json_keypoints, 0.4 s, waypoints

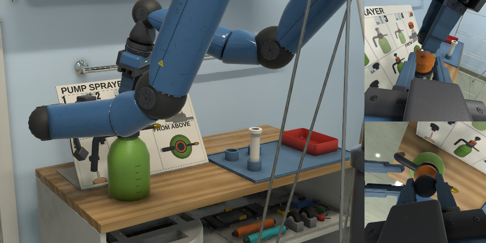R 588 104 264, 23 15 -96, 53 -85 0, 36. L 572 157 243, 30 -95 -8, -95 -30 0, 32. Base. Camera -645 895 594, 76 -60 -26, -62 -78 -1
{"right": {"points": [559.7, 86.4, 379.8, 572.7, 127.9, 264.5, 602.4, 80.2, 264.4]}, "left": {"points": [535.8, 270.8, 252.7, 546.7, 148.8, 242.9, 596.7, 164.6, 242.6]}, "base": [0.0, 0.0, 0.000]}

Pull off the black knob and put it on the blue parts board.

{"right": {"points": [562.0, 87.1, 394.3, 584.8, 112.9, 278.9, 595.6, 95.6, 278.9]}, "left": {"points": [541.5, 249.6, 252.3, 553.5, 127.9, 241.0, 603.4, 144.1, 241.2]}, "base": [0.2, -0.1, 0.000]}
